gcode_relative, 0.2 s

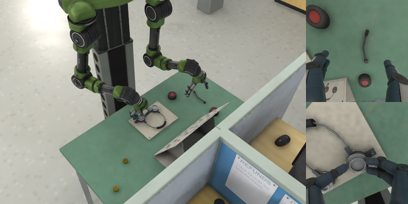R 315 -48 880, -1 1 -100, -33 -94 -1, 37, tips 0 -28 129, 12 26 129, -12 26 130. L 362 344 943, 0 0 -100, 13 99 0, 126, tips 0 75 145, 12 -74 147, -12 -74 147. Base. Camera 1346 -614 2307, -57 36 -74, 53 85 0

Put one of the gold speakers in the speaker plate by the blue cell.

T1 G91 G1 X8.6 Y-8.7 Z21.4 A0.0 B0.1 C-0.5 S42.8
T1 M100 (index) 0.0 1.5 1.1
T1 M100 (middle) 0.0 0.4 1.1
